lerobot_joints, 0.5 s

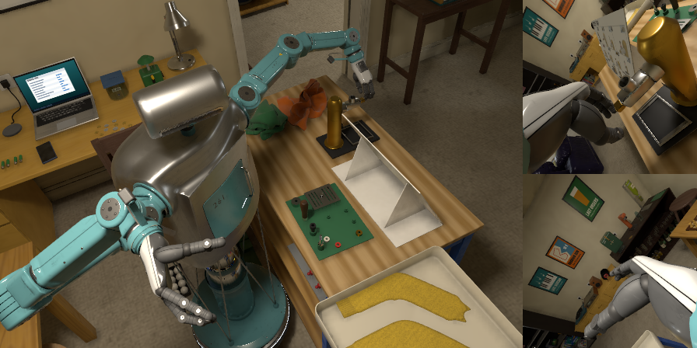R joints 31 103 25 137 -114 77 -12, 409 -357 641, 93 37 0, 35 -89 -29, 96, tips 15 -12 123, 21 106 124, 4 106 125. L joints 66 97 -87 42 151 -73 -106, 266 740 200, 9 13 -99, -82 57 0, 30, tips 15 -24 124, 23 -69 126, 7 -69 126. Torso joints 370. Base. Camera 695 -556 1223, -42 54 -73, 85 51 -11
{"right_j1.pos": 31.0, "right_j2.pos": 103.0, "right_j3.pos": 24.8, "right_j4.pos": 137.0, "right_j5.pos": -114.1, "right_j6.pos": 76.8, "right_j7.pos": -12.0, "right_grip.pos": 100, "right_thumb_x.pos": 15.0, "right_thumb_y.pos": -11.9, "right_thumb_z.pos": 123.1, "right_index_x.pos": 21.2, "right_index_y.pos": 105.6, "right_index_z.pos": 124.3, "right_middle_x.pos": 4.0, "right_middle_y.pos": 106.2, "right_middle_z.pos": 125.3, "left_j1.pos": 65.9, "left_j2.pos": 96.5, "left_j3.pos": -86.8, "left_j4.pos": 42.1, "left_j5.pos": 150.8, "left_j6.pos": -72.8, "left_j7.pos": -105.8, "left_grip.pos": 32, "left_thumb_x.pos": 15.1, "left_thumb_y.pos": -24.0, "left_thumb_z.pos": 124.3, "left_index_x.pos": 23.4, "left_index_y.pos": -69.1, "left_index_z.pos": 125.8, "left_middle_x.pos": 6.8, "left_middle_y.pos": -69.3, "left_middle_z.pos": 125.7, "t1.pos": 369.9, "forward.pos": 0.0, "left.pos": 0.0, "turn_left.pos": 0.0}

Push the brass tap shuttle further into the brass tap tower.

{"right_j1.pos": 31.1, "right_j2.pos": 103.3, "right_j3.pos": 25.0, "right_j4.pos": 136.8, "right_j5.pos": -113.8, "right_j6.pos": 76.7, "right_j7.pos": -12.1, "right_grip.pos": 100, "right_thumb_x.pos": 15.0, "right_thumb_y.pos": -11.9, "right_thumb_z.pos": 123.1, "right_index_x.pos": 21.2, "right_index_y.pos": 105.6, "right_index_z.pos": 124.3, "right_middle_x.pos": 4.0, "right_middle_y.pos": 106.2, "right_middle_z.pos": 125.3, "left_j1.pos": 71.8, "left_j2.pos": 100.8, "left_j3.pos": -76.9, "left_j4.pos": 52.6, "left_j5.pos": 135.8, "left_j6.pos": -76.3, "left_j7.pos": -92.8, "left_grip.pos": 31, "left_thumb_x.pos": 15.3, "left_thumb_y.pos": -24.2, "left_thumb_z.pos": 123.5, "left_index_x.pos": 24.4, "left_index_y.pos": -70.1, "left_index_z.pos": 124.8, "left_middle_x.pos": 6.8, "left_middle_y.pos": -69.3, "left_middle_z.pos": 125.7, "t1.pos": 368.0, "forward.pos": -0.1, "left.pos": -0.2, "turn_left.pos": 0.0}
